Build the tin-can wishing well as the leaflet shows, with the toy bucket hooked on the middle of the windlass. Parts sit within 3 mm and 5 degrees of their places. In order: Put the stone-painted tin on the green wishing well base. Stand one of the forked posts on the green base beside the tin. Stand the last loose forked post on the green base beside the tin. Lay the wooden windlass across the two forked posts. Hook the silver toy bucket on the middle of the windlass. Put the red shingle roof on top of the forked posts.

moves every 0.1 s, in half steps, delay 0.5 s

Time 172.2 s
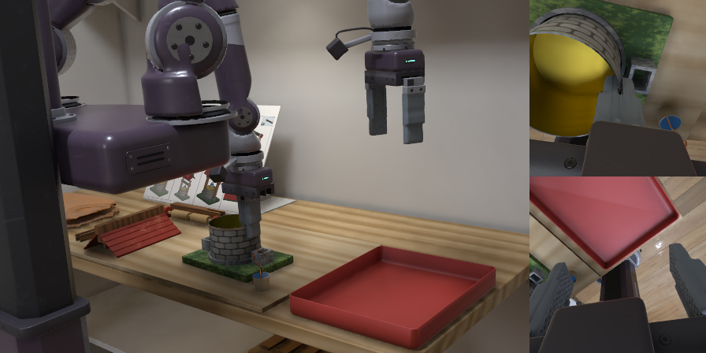C513 R548546502500600500533500405094e507433492 L488598553500600500572500430003e469473552

hold
hold
L496498499500500500519
hold
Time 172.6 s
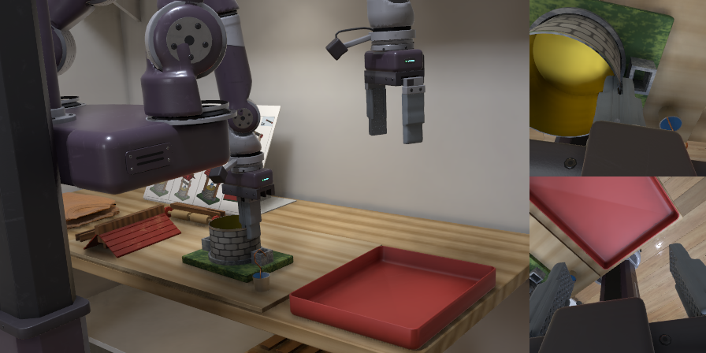C513 R548546502500600500533500405094e507433492 L488598553500600500572500430003e469474552

hold
hold
hold
L498490500
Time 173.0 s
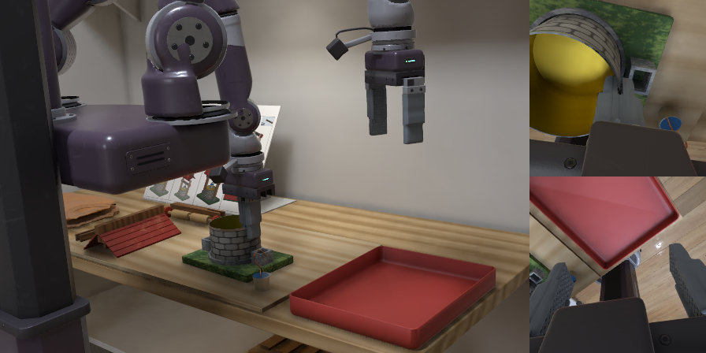C513 R548546502500600500533500405094e507433492 L488598553500600500572501430003e469474552

L498478500
L498462500
L496454499
L496458499
L496470499
L498484502
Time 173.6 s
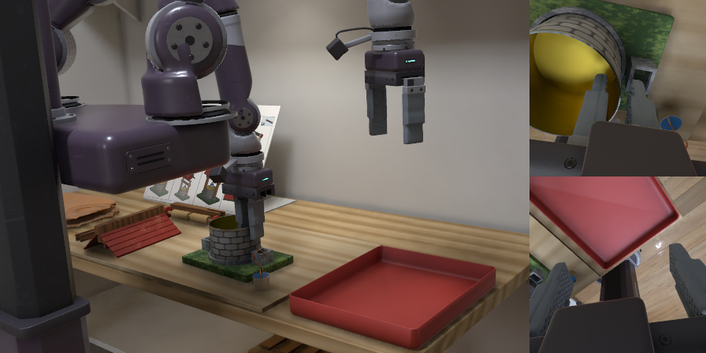C513 R548546502500600500533500405094e507433492 L487598553499600500572501430022e469473552

hold
hold
hold
L492498513500494500500
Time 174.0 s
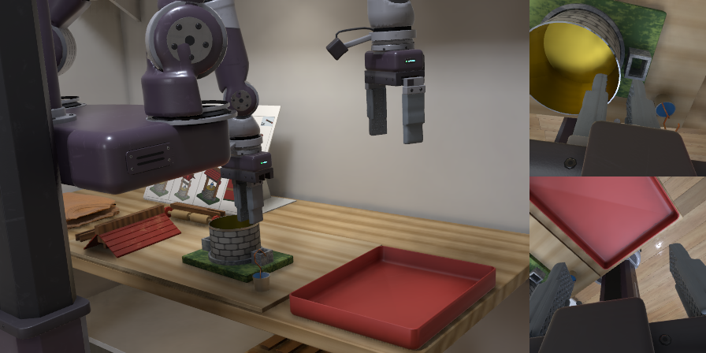C513 R548546502500600500533500405094e507433492 L487590553500600500572500430022e465466551

L488496529502486502522
L479496550503476505500
L472496567505468507500
L466496584509460507500
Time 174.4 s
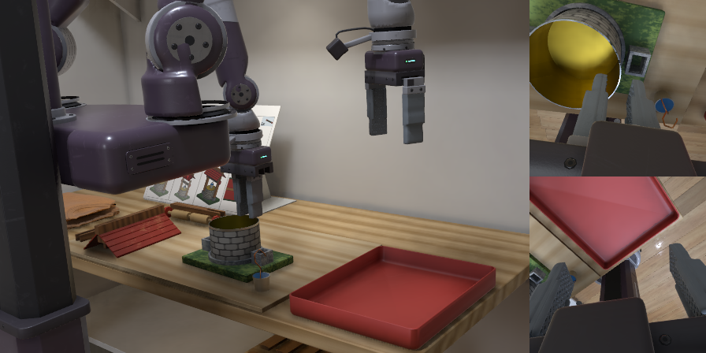C513 R548546502500600500533500405094e507433492 L487588553499600500572501430022e465464551

L464496598511454508500
L461498604515452510500
L461500606517452510500
L459502605519454509500
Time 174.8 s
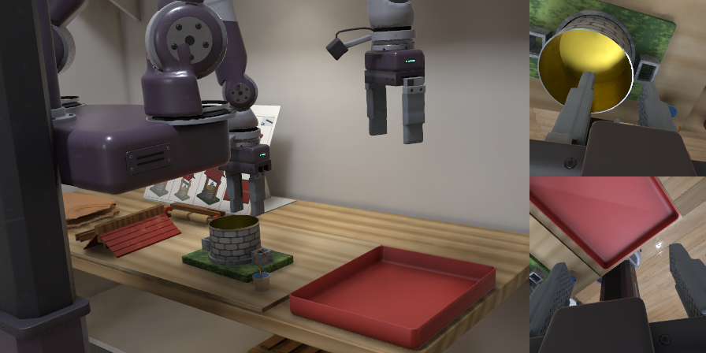C513 R548546502500600500533500405094e507433492 L486587559498600501578503437044e464464555

L459504605521454509500
L459504605523454509500
L459506605523456509500
L459510607527458508500
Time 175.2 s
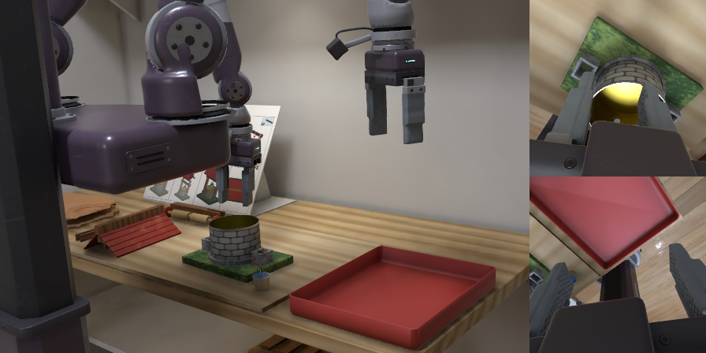C513 R548546502500600500533500405094e507433492 L479587578491599506593511464044e461464567

L461512606529458508500
L461514606531460506500
L461518606531462506500
L459520605534464505500
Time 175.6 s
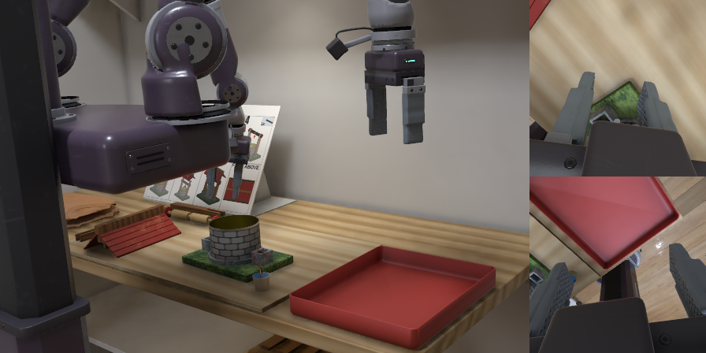C513 R548546502500600500533500405094e507433492 L471588600481597514598520499044e457468578

L461522604536464505500
L461524602538466503500
L464524598538470501500
L468524584534474501500
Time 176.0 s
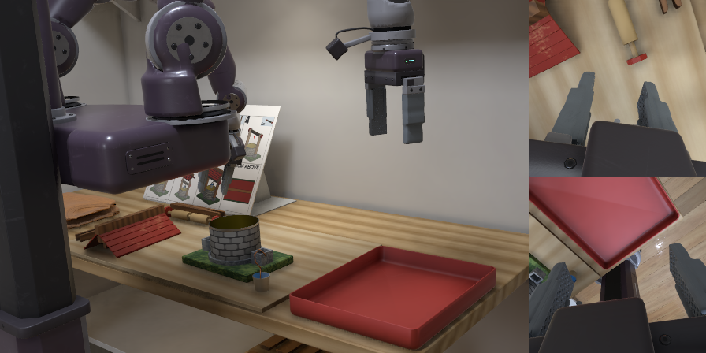C513 R548546502500600500533500405094e507433492 L463591622470592524592522532044e454476587

L474520569528480500500
L481514550522486501500
L487508533516492500500
L494504515
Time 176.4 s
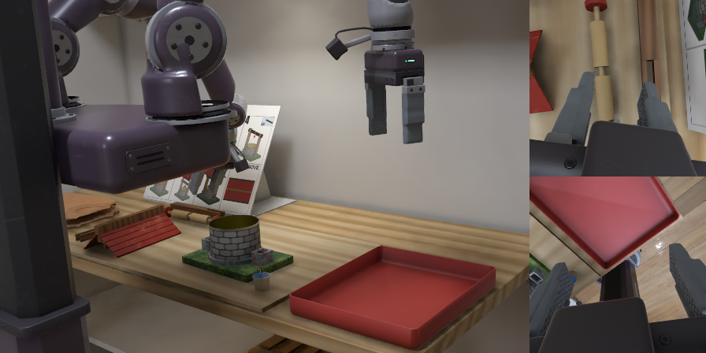C513 R548546502500600500533500405094e507433492 L455596643459584535580515559044e452489596

L497500504504498501500
L500498500502500500500
hold
hold
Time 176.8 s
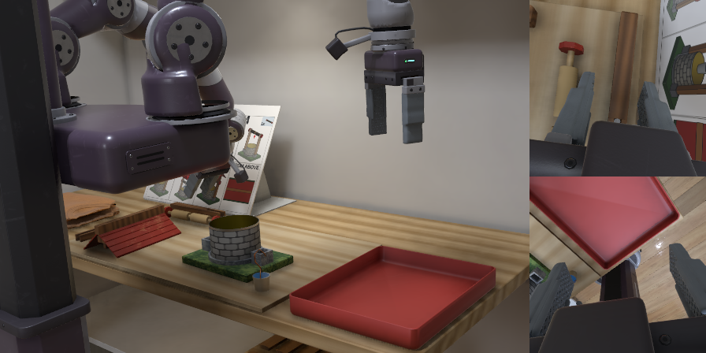C513 R548546502500600500533500405094e507433492 L450600658452576543569503572044e450501601

hold
hold
L496514499
L496528501
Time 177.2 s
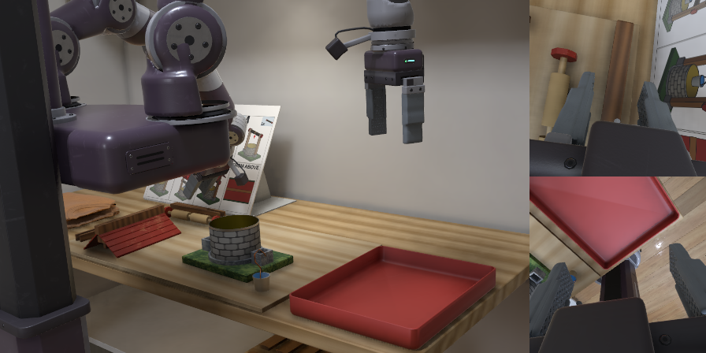C513 R548546502500600500533500405094e507433492 L449601660450574545567500574044e450504601

L494538501500498502500
L494538503
L494534501
L495524503
L496514501
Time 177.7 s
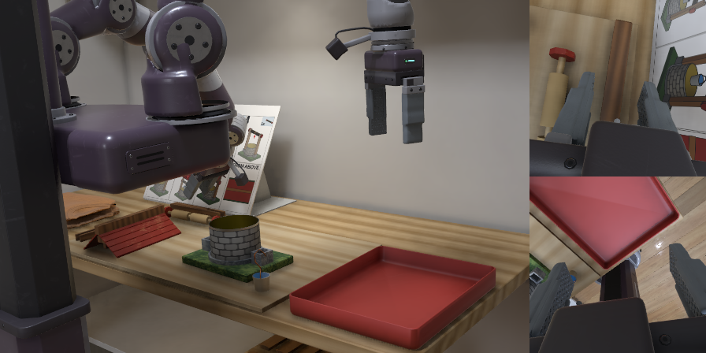C513 R548546502500600500533500405094e507433492 L449602660451574545568500574044e450504601

hold
hold
L498498498500500500460
L498498498500500500460
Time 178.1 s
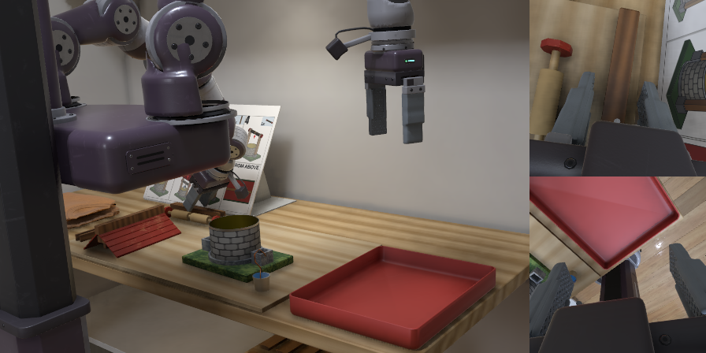C513 R548546502500600500533500405094e507433492 L448610661449574544567501574044e449513602

L498498500500500500460
hold
hold
L498498498500500500468
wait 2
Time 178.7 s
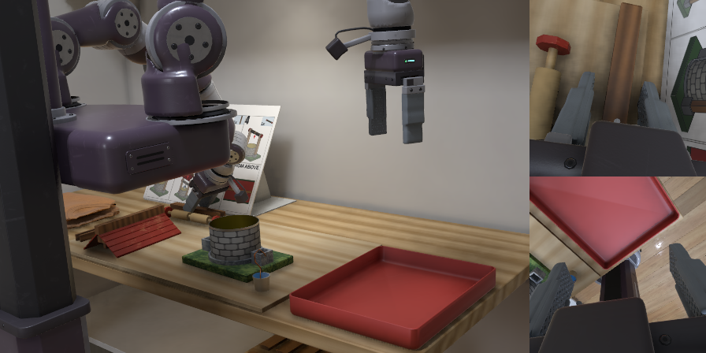C513 R548546502500600500533500405094e507433492 L448612661449574545567501574044e449515602

hold
hold
L498484500
L499468496
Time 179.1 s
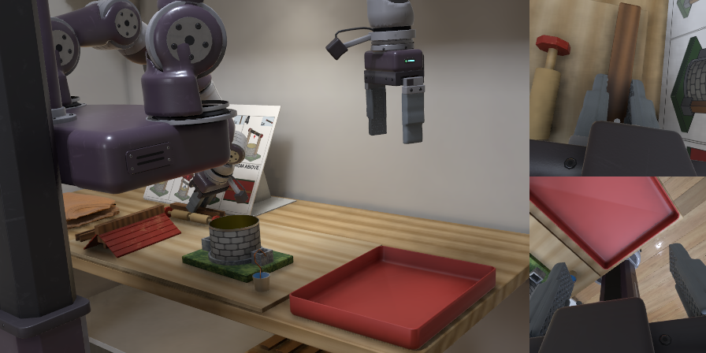C513 R548546502500600500533500405094e507433492 L448612661449574545567501574021e449515602

L493452481492498499500
L485442462484494498500
L478434438474490498500
L475434420466488497500
L478434410462488497500
L483436405462488495500
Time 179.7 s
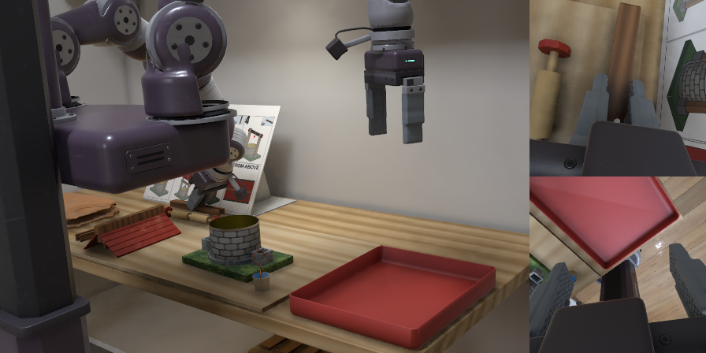C513 R548546502500600500533500405094e507433492 L448609661450574545567501574021e449512602

L488438401463490493500
L492442400463492491500
L498444397463492489500
L505446396465494487500
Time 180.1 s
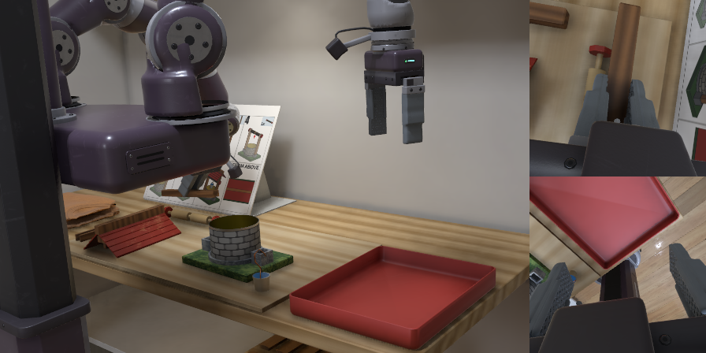C513 R548546502500600500533500405094e507433492 L444596649450581530564511576021e448493601

L511448394467496487500
L513450395468498485500
L517452393468498483500
L521454394468500481500
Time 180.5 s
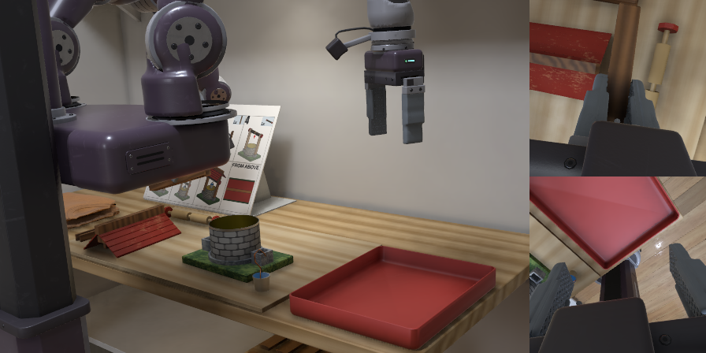C513 R548546502500600500533500405094e507433492 L442584630453588507560527575021e444475597

L525456394470500482500
L529458395471502480500
L533460396471502478500
L535462396471504478500
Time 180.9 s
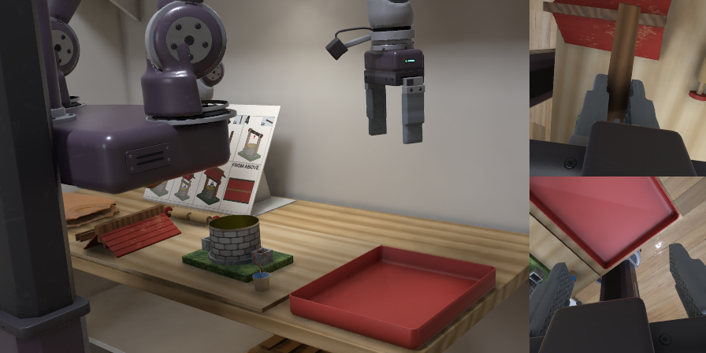C513 R548546502500600500533500405094e507433492 L444573608462591486562537570021e441462589

L541464395473504476500
L545468395473504474500
L553474398474502470500
L558480401474500468500
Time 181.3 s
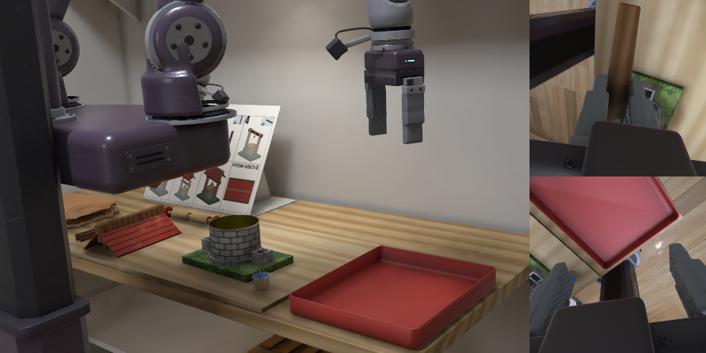C513 R548546502500600500533500405094e507433492 L449564587473591468567541561021e439452581

L567490409475496462500
L578502418476492458500
L587524442480482453500
L587544470489472452500
